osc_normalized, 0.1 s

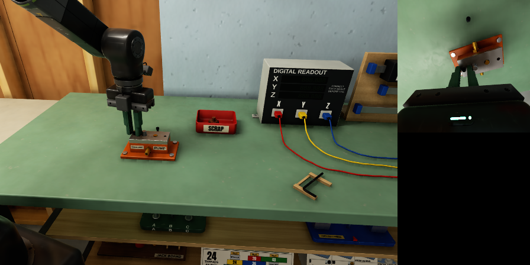R 456 -74 66, 0 1 -100, 8 -100 -1, 15. Camera -69 -455 415, 82 30 -49, 35 -94 2

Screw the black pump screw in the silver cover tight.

[0.000, 0.000, 0.000, 0.001, 0.000, 0.169, 0.72]
